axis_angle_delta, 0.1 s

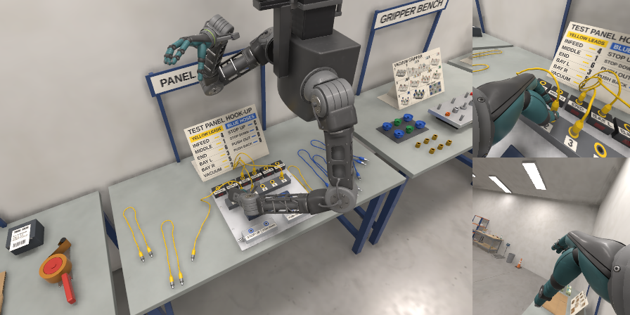R 440 58 736, 47 60 -65, 63 28 72, 96, tips 15 -12 123, 21 106 124, 4 106 125, -13 107 122. L 308 32 73, -41 -59 -70, -82 57 -1, 1, tips 17 -35 124, 16 -58 126, 7 -45 63, -10 -43 55. Base. Camera 481 895 1109, -14 -72 -68, -96 27 -9

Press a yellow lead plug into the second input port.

right position: 0.0 0.0 0.0
left position: -0.1 0.1 0.6; rotation: 0.98 0.16 -0.13 0.3; gripper: 0.0; thumb: 0.0 -2.5 -1.1; index: 0.5 2.7 -1.3; middle: 0.0 0.0 0.0; ring: 0.0 0.0 0.0
base: 0.0 0.0 0.0
